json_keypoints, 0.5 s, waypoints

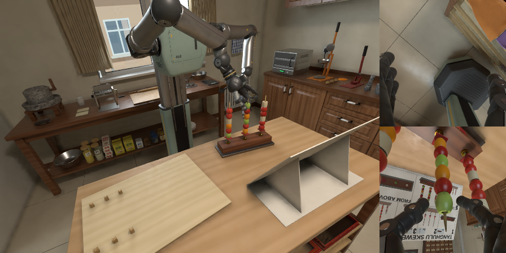R 506 74 1084, 51 20 -84, -37 93 0, 39, tips 0 -29 145, 23 101 131, 0 27 147, -23 102 129. L 207 441 810, 17 2 -99, 49 -87 7, 126, tips 0 76 145, 23 -74 147, 0 -74 147, -23 -74 147. Base. Camera 1011 -546 1431, -75 44 -50, 55 83 -9
{"right": {"points": [445.4, 50.1, 1184.5, 516.9, 47.2, 1083.8, 495.5, 101.7, 1084.1], "thumb": [0.0, -29.0, 145.2], "index": [23.0, 100.6, 131.0], "middle": [0.0, 27.3, 146.7], "ring": [-23.0, 102.4, 129.0]}, "left": {"points": [187.2, 439.1, 928.2, 243.2, 377.8, 815.0, 171.1, 504.4, 804.9], "thumb": [0.0, 75.7, 144.9], "index": [23.0, -74.1, 146.5], "middle": [0.0, -74.1, 146.5], "ring": [-23.0, -74.1, 146.5]}, "base": [0.0, 0.0, 0.000]}

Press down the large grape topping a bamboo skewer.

{"right": {"points": [433.3, 53.0, 1218.0, 504.0, 48.5, 1116.7, 483.4, 103.6, 1117.0], "thumb": [0.0, -29.1, 145.1], "index": [23.0, 103.6, 128.0], "middle": [0.0, 27.4, 146.7], "ring": [-23.0, 102.0, 129.3]}, "left": {"points": [187.3, 439.2, 928.1, 243.4, 377.9, 814.8, 171.2, 504.6, 804.8]}, "base": [0.0, -0.1, 0.000]}
